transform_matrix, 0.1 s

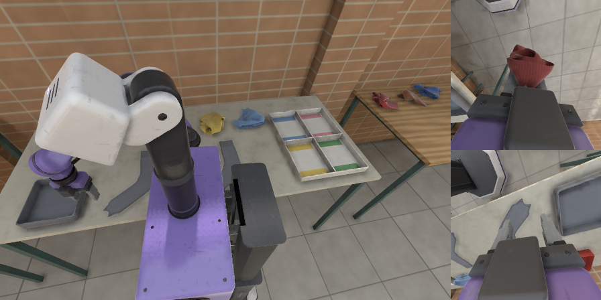R 436 -202 974, 0 0 -100, 100 -9 0, 60. L 446 191 941, 0 0 -100, 32 95 0, 29. Base. Camera -2 211 1667, -10 -64 -76, -99 11 3
right matrix: 0.089 0.996 -0.004 0.436 0.996 -0.089 0.003 -0.202 0.003 -0.004 -1.000 0.974; gripper: 0.060
left matrix: -0.948 0.318 0.001 0.446 0.318 0.948 -0.004 0.191 -0.002 -0.003 -1.000 0.941; gripper: 0.029
base: 0.000 0.000 0.000

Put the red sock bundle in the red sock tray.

right matrix: 0.089 0.996 -0.003 0.436 0.996 -0.089 0.003 -0.202 0.003 -0.003 -1.000 0.974
left matrix: -0.948 0.318 0.002 0.446 0.318 0.948 -0.003 0.191 -0.003 -0.002 -1.000 0.942; gripper: 0.028
base: 0.002 0.000 0.000
